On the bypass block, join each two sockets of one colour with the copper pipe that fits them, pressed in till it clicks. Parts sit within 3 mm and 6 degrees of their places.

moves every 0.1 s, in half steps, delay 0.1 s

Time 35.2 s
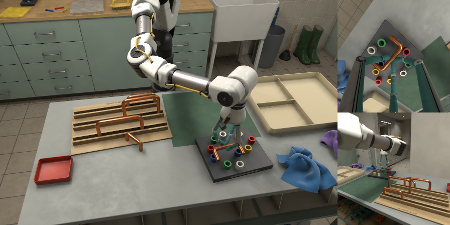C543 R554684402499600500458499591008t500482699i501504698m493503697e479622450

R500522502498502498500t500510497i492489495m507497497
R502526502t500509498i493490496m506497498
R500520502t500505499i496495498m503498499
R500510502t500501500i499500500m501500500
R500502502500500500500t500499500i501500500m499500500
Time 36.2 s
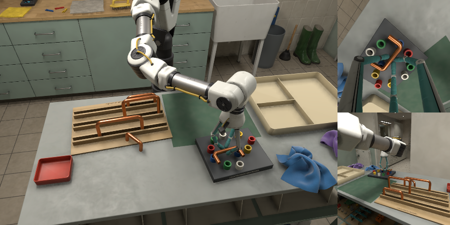C543 R555688401499600500458500591016t500477698i505507698m490505697e479623451

R499500504500504500500t500501501i508502501m495503502
R501508504500514500500t500502501i511504501m495503502
R501514506500522500500t500502501m495503502
R501516506500526500500i505501500
R499512506500524500500
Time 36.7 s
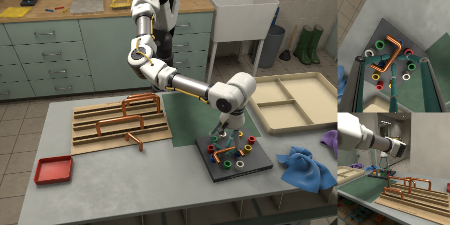C543 R555690402499600500467500594028t500479700i517511699m483510699e479624451

hold
Ri501500500
hold
Rt500505500i496498500m504498500
Ri496498500
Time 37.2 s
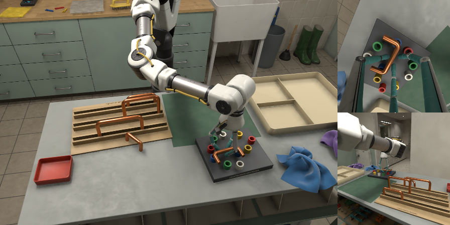C543 R555692402499600500473500596028t500479700i518510699m483510700e479625451

Rt500505500i496498500m505498500
Rt500505500i496498500m504498500
Rt500502500i499499500m501499500
Rt500506498i494496498m507496498
R501494504t500508497i491495497m509494497
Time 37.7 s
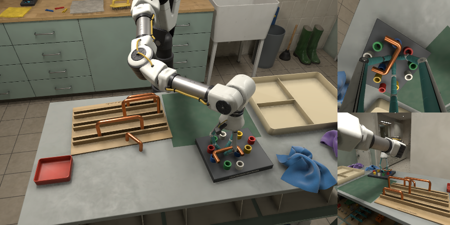C543 R555692402499600500473500596012t500487699i511506699m490506699e479625451

R499486504m508495497
R499478504t500505499m505496498
R499470506i498498499m502498499
R499464506t500502500i500499500m501499500
R497458508t500501500i501500501m499500500
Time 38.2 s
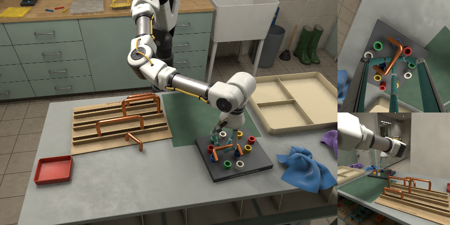C543 R555688402499600500473500596002t500492698i506504697m495504698e479624451

R497462508t500499500i502501501
Rt500500501m499500501
hold
Ri501500501m499500501
Rt500504498i496497499m504497498
